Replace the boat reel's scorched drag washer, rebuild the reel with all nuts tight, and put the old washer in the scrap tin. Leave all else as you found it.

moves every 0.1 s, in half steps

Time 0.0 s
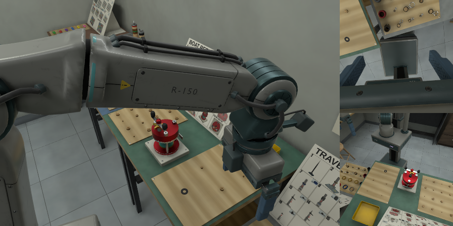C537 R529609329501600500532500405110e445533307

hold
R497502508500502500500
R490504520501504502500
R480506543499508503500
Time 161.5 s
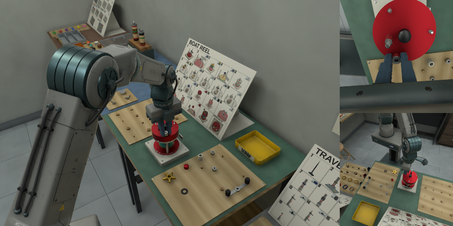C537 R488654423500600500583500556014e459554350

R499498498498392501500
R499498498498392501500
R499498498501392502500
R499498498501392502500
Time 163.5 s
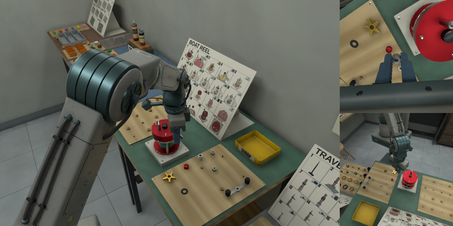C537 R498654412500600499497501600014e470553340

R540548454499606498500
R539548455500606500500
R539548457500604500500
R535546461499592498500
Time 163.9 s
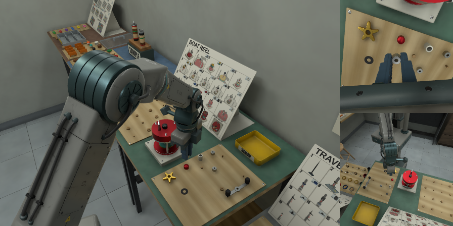C537 R506664403499600500566500575014e471554341

R527544469499576498500
R519540480499554498500e500512518
R513538485500534500500e502514519
R506540493500516500500
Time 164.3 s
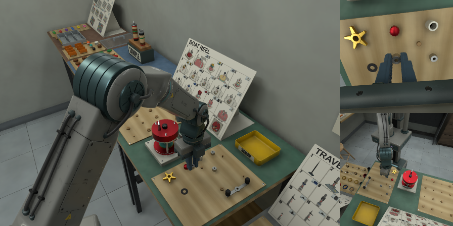C537 R510673399500600500587500549014e471556344

R503542496
R500538500
R498530501
R500520500
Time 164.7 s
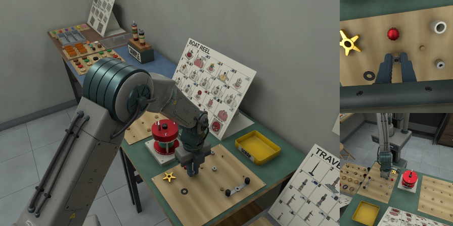C537 R510680399500600500588500548014e473560347

R500514500
hold
hold
R500500500500500500517
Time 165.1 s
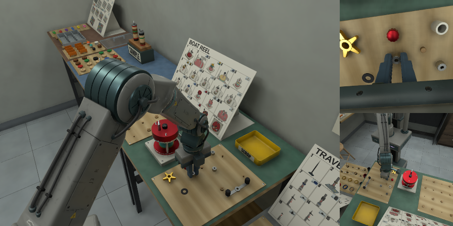C537 R510681399500600500588500548017e474561348

hold
R500498500
R500496500
R500488500
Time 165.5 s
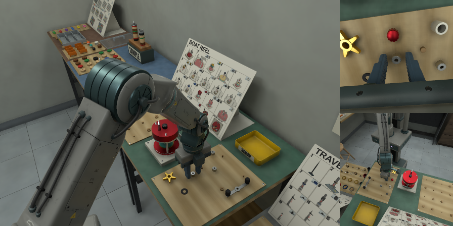C537 R510681399500600500588500548031e474560348

R500480500
R500470500
R498462501500502500500
R494452510500514500500
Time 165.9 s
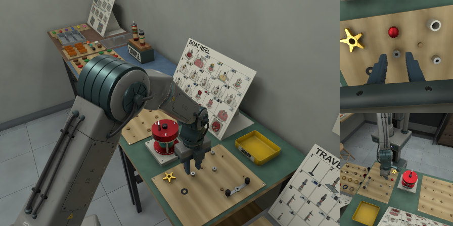C537 R510674399500600500588500547031e472558345

R485442520500528500500
R474432539500550500500
R463424553500570500500
R457420564500582500500
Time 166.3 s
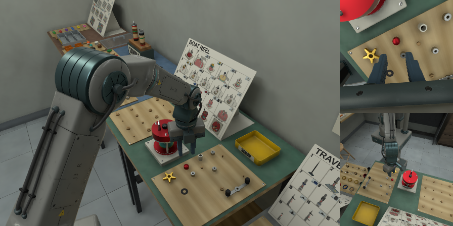C537 R504660408500600501600500509031e464553346

R455420568497586499500
R454422571497590499500
R452428571500592500500
R454440566500586500500
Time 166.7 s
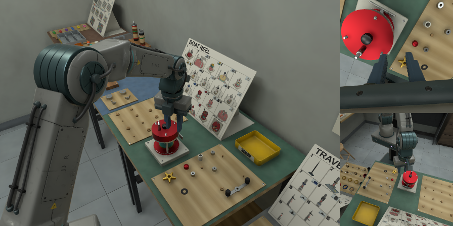C537 R494644422500600500586500449031e454553351

R459456559500578500500
R468474549500564500500
R476490538500550500500
R483506526500534500500
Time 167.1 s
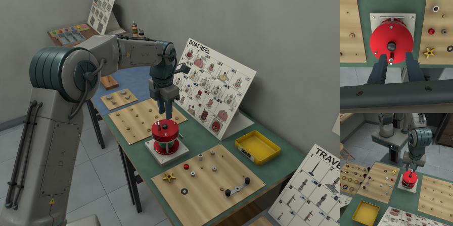C537 R488639431500600500557500418031e448556356

R490524516500520500500
R494546507500510500500
R498560501
R500560500e498516519
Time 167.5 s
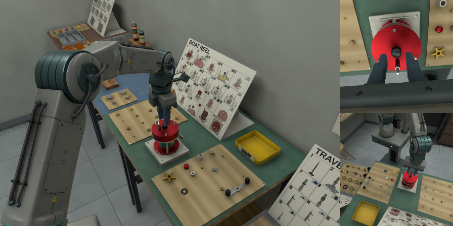C537 R487649433500600500551500414031e448559360

R502548499
R500532500
R499520498
hold
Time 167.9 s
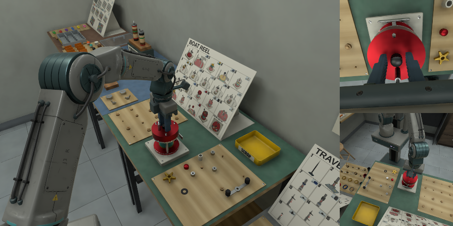C537 R487655433500600500551500414031e448561362

hold
hold
R500504500500500500469
hold
hold
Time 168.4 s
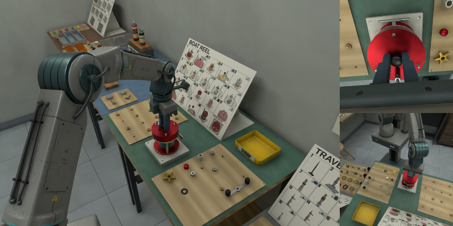C537 R487655433500600500551500414019e448561362

hold
R500502500
R500494500
R500484500
R500470500
R499460498
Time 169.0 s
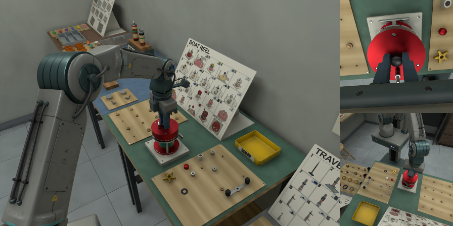C537 R487652433500600500551500414019e448560361

R500450500
R500440500
R502434499
R502438499
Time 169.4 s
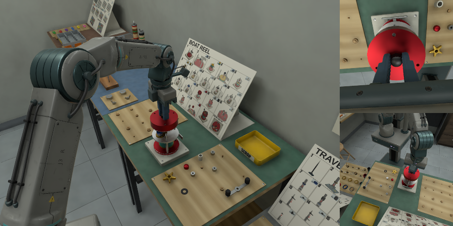C537 R487641433500600500551500414019e447557358

R502460499
hold
hold
hold
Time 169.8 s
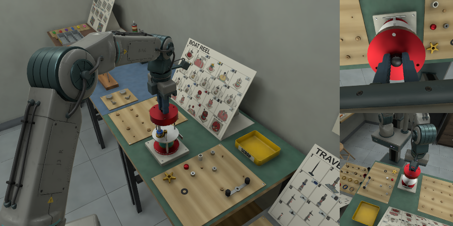C537 R487636433500600500551500414019e447556357

R504494489
R512488474
R525490450
R537500429
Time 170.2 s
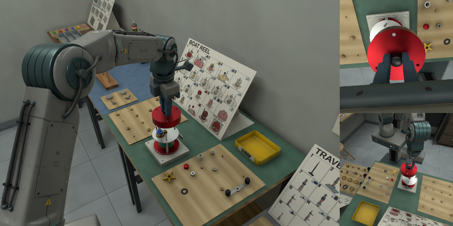C537 R490635426500600500551500414019e447553354

R546518414
R549532406
R549544404
R549550404
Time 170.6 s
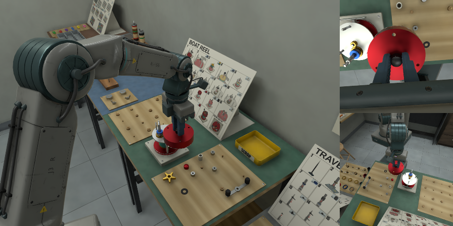C537 R500642407500600500551500414019e450547344

R549554404
R549554406
R548552409e521498483
R547550412
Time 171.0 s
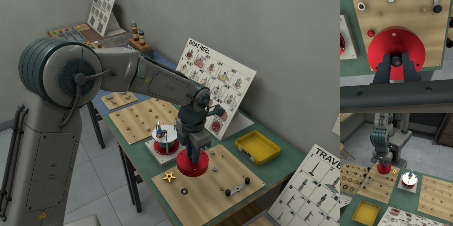C537 R510653388500600500551500414019e455546339

R541546419
R535540428
R526536443
R522534457
